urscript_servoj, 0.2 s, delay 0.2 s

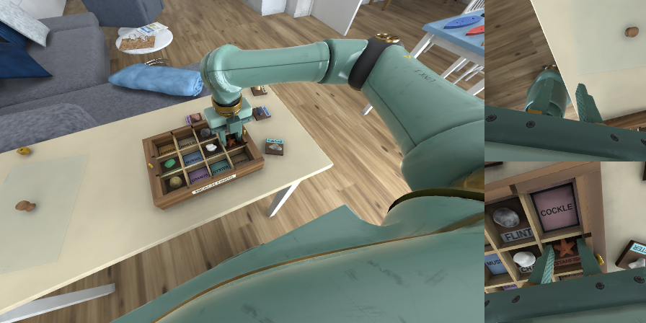R joints 96 34 -88 110 118 -110 110, 480 -118 838, 1 0 -100, 2 -100 0, 37. L joints 142 100 -102 133 -137 148 -147, 320 422 978, 0 -1 -100, 84 -54 0, 36. Torso joints 212. Base. Camera 185 -27 1228, 46 -20 -86, -40 -92 0
servoj([1.6697, 0.5854, -1.5325, 1.9148, 2.0516, -1.9132, 1.9266]) # right
rq_move(170) # right
servoj([2.4808, 1.7472, -1.7831, 2.3131, -2.3848, 2.5815, -2.5597]) # left
rq_move(173) # left
set_torso([0.212])
set_base([0.000, 0.000, 0.0000])

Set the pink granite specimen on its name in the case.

servoj([1.7336, 0.5790, -1.4976, 1.9110, 2.1626, -1.9862, 1.8947]) # right
servoj([2.4808, 1.7468, -1.7816, 2.3126, -2.3853, 2.5832, -2.5610]) # left
set_base([0.000, 0.000, 0.0003])
